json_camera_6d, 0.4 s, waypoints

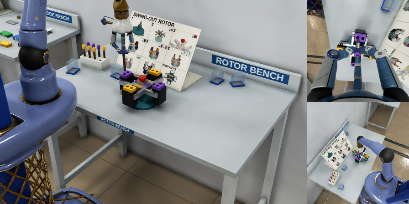R -129 -223 1693, 1 84 53, 84 -29 46, 11, tips 0 -14 146, 11 6 146, -13 7 146. Base. Camera 943, -1 -85 -53
{"arm": {"position": [-0.129, -0.223, 1.693], "rotation": [-0.543, -0.447, 0.711, 0.839, -0.295, 0.457], "gripper": 0.011, "thumb": [0.000, -0.014, 0.146], "index": [0.011, 0.006, 0.146], "middle": [-0.013, 0.007, 0.146]}, "base": [0.000, 0.000, 0.000]}

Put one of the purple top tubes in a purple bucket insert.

{"arm": {"position": [-0.131, -0.204, 1.705], "rotation": [-0.543, -0.445, 0.712, 0.840, -0.285, 0.463], "gripper": 0.000, "thumb": [0.000, -0.006, 0.143], "index": [0.001, 0.000, 0.140], "middle": [-0.002, 0.002, 0.140]}, "base": [0.000, 0.000, 0.000]}
